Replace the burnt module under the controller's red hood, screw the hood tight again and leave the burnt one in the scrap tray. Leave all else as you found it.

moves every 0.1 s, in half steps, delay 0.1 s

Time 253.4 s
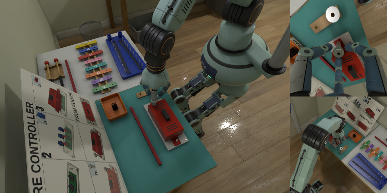C554 R507640353500600500586500450034t500475647i522512646m479513646e555522401

R500500500500396500500
R500500500500394500500
R499500502500400500500
R499500502500438500500
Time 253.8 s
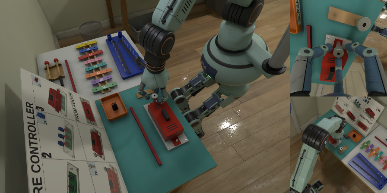C554 R507640353500600500596500527034t500475647i522512646m479513646e555522401

R500500500
hold
R500500500500500500500
hold
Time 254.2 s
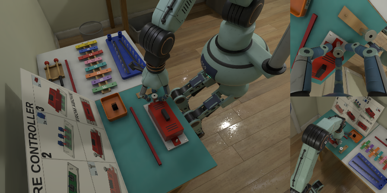C554 R507640353500600500585500552034t500475647i522512646m479513646e555522401

Rt500506499i496498500m504498500
hold
Rt500505500m504498500
Rt500504500i496498500m504497500
Rt500502500i496498500m504497500
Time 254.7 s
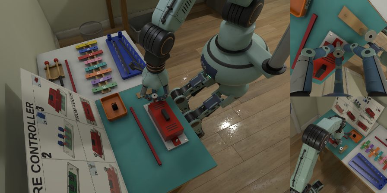C554 R507640353500600500585500552025t500480646i518510646m482511646e555522401

Rt500499500m500499500
Ri496498500m499500500
Rt500503499i497498499m504497498
Rt500509497i492495496m511494495
Ri492495495
Rt500509496i490494494m512493494
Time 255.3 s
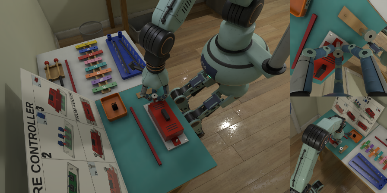C554 R507640353500600500586500552020t500482646i515508646m483510647e555522401

Rt500509496i489494494m513493494
hold
hold
R500500500500512500500m512493494
R500500500500524500500
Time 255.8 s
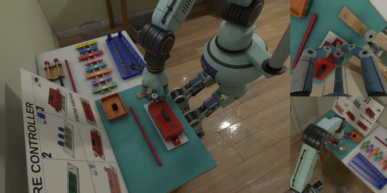C554 R507640353500600500586500551019t500482646i514508646m484510647e555522401

R500500500500538500500
R500500500500552500500
R500498500500566500500
R500498500500578500500
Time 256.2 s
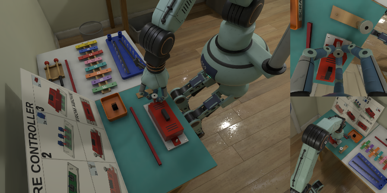C554 R507640353500600500598500520019t500482646i515508646m484510646e555522401

R498500499500588500500t500509496i488495494m512491494
R498500499500594500500t500510495i487494493m514490492
R498498499500596500500t500511495i485493492m515489492
R500498500500598500500t500512495i484492491m515488491
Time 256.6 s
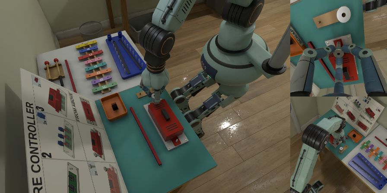C554 R507640353500600500584500446019t500483646i515508646m485510646e555522401

R500498500500598500500i483492491
R498498499500600500500
R498498499500600500500
R498498499500598500500
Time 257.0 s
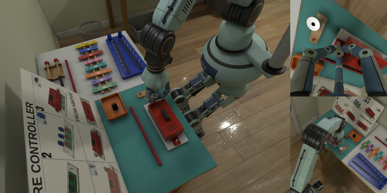C554 R507640353500600500534500406019t500483646i515508646m485510646e555522401

R499498502500598500500
R499498502500600500500
R498498499500598500500
R498498499500598500500
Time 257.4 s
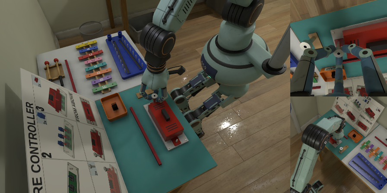C554 R507640353500600500461500408019t500483646i515508646m485510646e555522401

R499498502500598500500i483493491
R499500502500598500500
R499500502500598500500
R499498502500598500500
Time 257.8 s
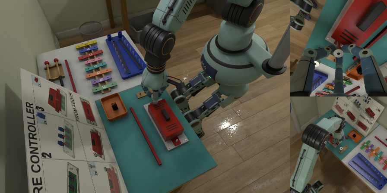C554 R507640353500600500406500467019t500483646i515508646m485510646e555522401

R499498502500598500500
R499500502500598500500
R499500502500600500500t501512494i482494491
R501498503500600500500
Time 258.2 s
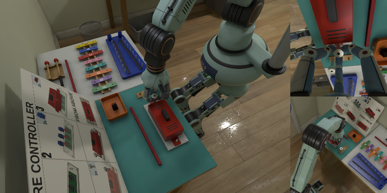C554 R507640353500600500405500531019t500483646i515508646m485510646e555522401

R501500503500598500500
R501500503500598500500
R501498503500598500500
R499498502500598500500
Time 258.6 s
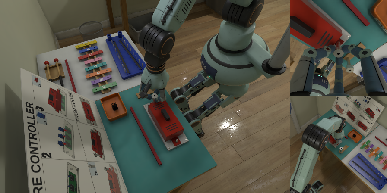C554 R507640353500600500460500592019t500483646i515508646m485510646e555522401

R500498500500598500500
R500498500500598500500
R500498500500598500500
R500498500500590500500
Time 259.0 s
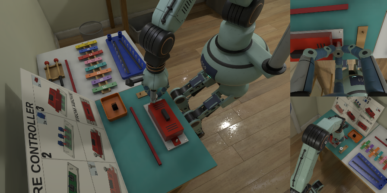C554 R507640353500600500524500597019t500483646i514509646m484509646e555522401

R500498500500556500500
R500498500500520500500
Rt501510495i486495493m513490492
Rt501508496i489497495m511492494
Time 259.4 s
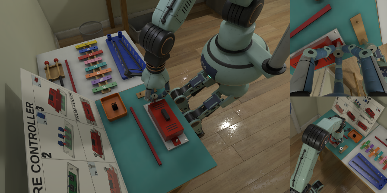C554 R507640353500600500556500583019t500483646i514509646m484510646e555522401

Rt501508496
Rt501509496
Rt501509496
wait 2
Rt501504498i494498497m506496497
Rt500501500i499500500m501500500
Rt500498500i502501500m498501500
Rt500496500i503502500m496502500
R500498500t500494500i506503500m495502500
Rm496502500
Rm498501500
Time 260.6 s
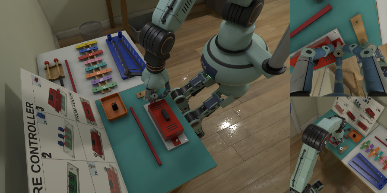C554 R507639353500600500555500583029t500477646i519512646m480512647e555522401

hold
hold
R502502501
R502502501500494500500
R500500500500482500500
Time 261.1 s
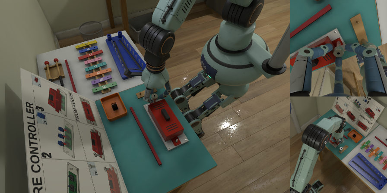C554 R507640353500600500555500584033t500476647i521513647m479513647e555522401

R500498500500470500500
R500500500500456500500
R500500500500442500500
R500500500500428500500
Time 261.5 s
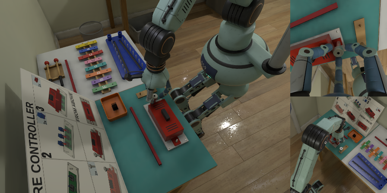C554 R507639353500600500535500594033t500476647i521513647m479513647e555522401

R500500500500414500500
R500500500500404500500
R500500500500398500500
R500500500500394500500
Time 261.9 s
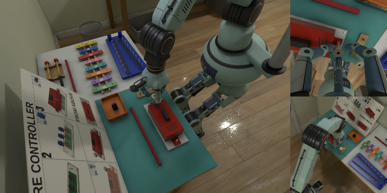C554 R507639353500600500473500596033t500476647i521513647m479513647e555522401

R499500502500394500500
R499500502500394500500
R500500500500396500500
R500500500500394500500
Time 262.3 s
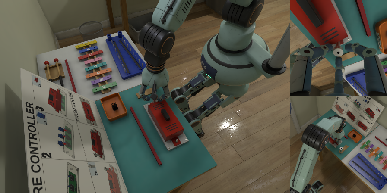C554 R507639353500600500408500539033t500476647i521513647m479513647e555522401

R500500500500394500500
R500500500500394500500
R501500498500396500500
R501500498500394500500
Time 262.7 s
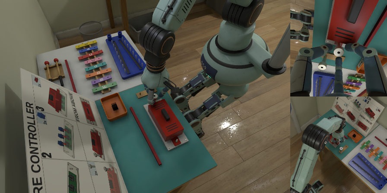C554 R507639353500600500404500471033t500476647i521513647m479513647e555522401

R500502500500394500500
R500502500500394500500
R500500500500394500500
R500498500500392500500
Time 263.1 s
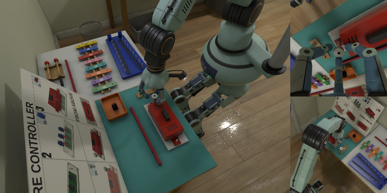C554 R507640353500600500455500411033t500476647i521513647m479513647e555522401

R500500500500394500500
R500500500500394500500
R500500500500396500500
R500500500500394500500
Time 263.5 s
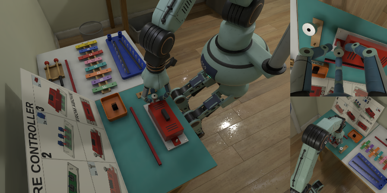C554 R507640353500600500533500406033t500476647i521513647m479513647e555522401

R500500500500394500500
R500500500499394502500
R500500500499396502500
R500500500500396500500
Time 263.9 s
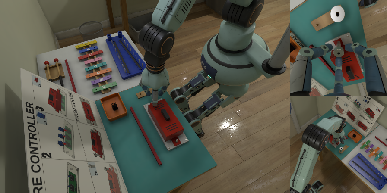C554 R507640353500600500595500468033t500476647i521513647m479513647e555522401

R500500500500394500500
R500500500500396500500
R500498500500418500500
R500500500500462500500
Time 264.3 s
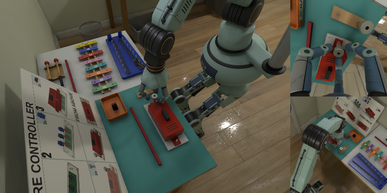C554 R507639353500600500590500543033t500476647i521513647m479513647e555522401

R500500500
hold
R500500500500500500500
hold
hold
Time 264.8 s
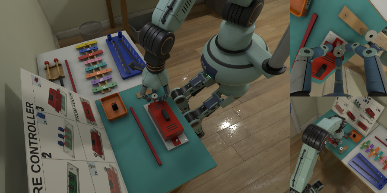C554 R507639353500600500585500552033t500476647i521513647m479513647e555522401

hold
hold
hold
R500502500
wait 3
Rt500505500i496497500m505497500
hold
Rt500505500i496497500m505497500
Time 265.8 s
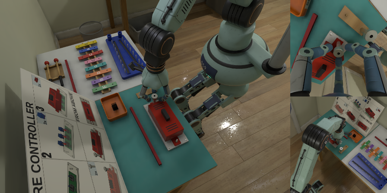C554 R507640353500600500585500552032t500476647i521512647m479513647e555522401

Rt500505500i495497500m505497500
Rt500505500i495497500m503498500
Rt500500499i495497500m501499500
Rt500504498i495497497m506496497
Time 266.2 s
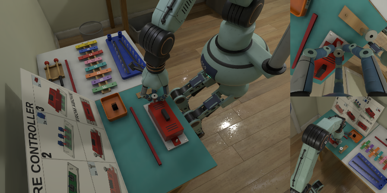C554 R507640353500600500585500552022t500481647i516509648m483510648e555522401

Rt500510495i488493493m514492492
Rt500516493i482490489m520488488
Ri482489489m521488488
Rt500515493
hold
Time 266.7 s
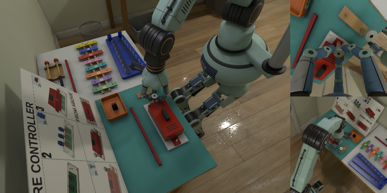C554 R507640353500600500586500552019t500483646i515509646m485509647e555522401

Ri482490489m519488489
hold
hold
R500498500500512500500
R500498500500524500500
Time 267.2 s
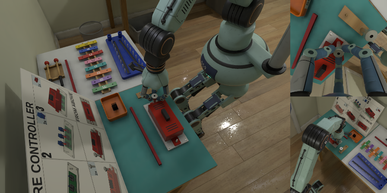C554 R507640353500600500586500551019t500483646i515508646m485509647e555522401

R500498500500538500500
R498498499500552500500
R498498499500566500500
R499498502502578501500
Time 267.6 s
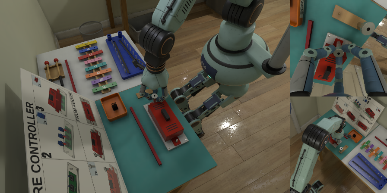C554 R507640353500600500596500526018t500483646i515508646m485510647e555522401

R499498502502588501500
R500498500500594500500
R500498500500596500500
R499498502500596500500i480491489m517486489
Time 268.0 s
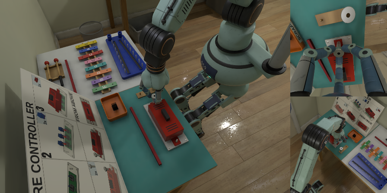C554 R507640353500600500593500463018t500483646i516508646m486510647e555522401

R499498502500598500500
R500498500500596500500
R500498500500596500500
R498498499500590500500
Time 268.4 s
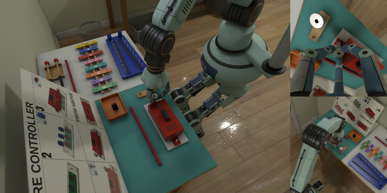C554 R507640353500600500536500407018t500483646i515508646m485510647e555522401

R498498499500556500500
R499498502500520500500
hold
hold
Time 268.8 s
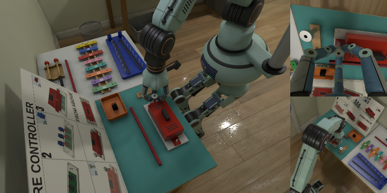C554 R507640353500600500502500400018t500483646i516508647m485510647e555522401

R500500500500514500500
R500500500500528500500
R500498500500532500500
R500498500500534500500
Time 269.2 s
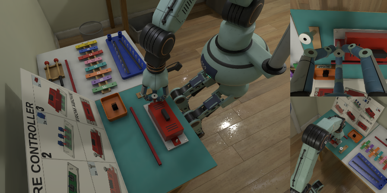C554 R507640353500600500488500401018t500483646i515508647m485510647e555522401

R499498502500534500500
R499498502500532500500i480492488m517486489
R500498500500520500500
hold
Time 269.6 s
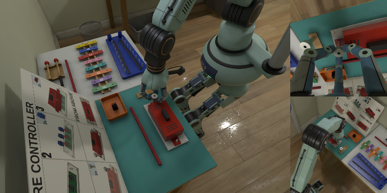C554 R507640353500600500465500406018t500483646i516508646m486510647e555522401

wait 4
R499496502
hold
Rm516485489
hold
hold
R500496500500516500500
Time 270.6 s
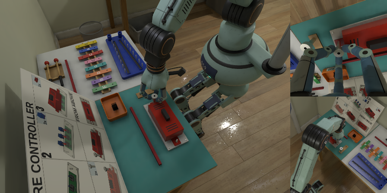C554 R507640353500600500464500407018t500483646i515508646m485509647e555522401

R500496500500530500500
R499498502500534500500
R499498502500534500500
R499496502500534500500
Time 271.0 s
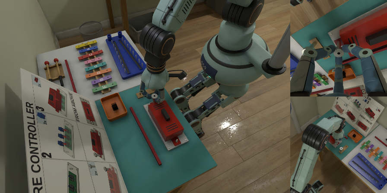C554 R507640353500600500446500416018t500483646i516508646m485509647e555522401

R499496502500532500500
R499498502500520500500i479493488
R499498502500508500500
hold
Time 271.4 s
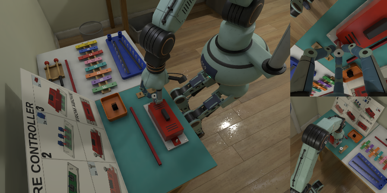C554 R507640353500600500431500427018t500483646i516508646m485509647e555522401

hold
R500498500500516500500
R500498500500530500500
R500498500500534500500
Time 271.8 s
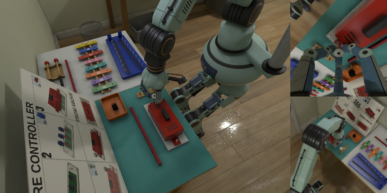C554 R507640353500600500424500436018t500483646i516508646m486509647e555522401

R499498502500534500500
R499498502500534500500
R500498500500532500500
R500498500500522500500i477495488m514485489
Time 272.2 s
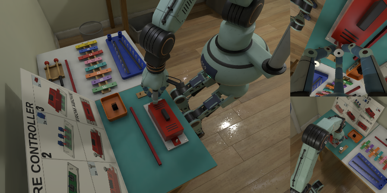C554 R507640353500600500410500456018t500483646i516507646m486510646e555522401

hold
hold
R499498502500514500500i477496488m514483489
R499496502500530500500
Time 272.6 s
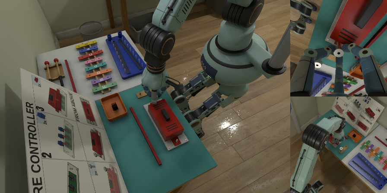C554 R507640353500600500407500463018t500483646i516507646m486510646e555522401

R499496502500536500500
R500496500500536500500
R500498500500536500500i476497488m513483490
R500498500499534502500
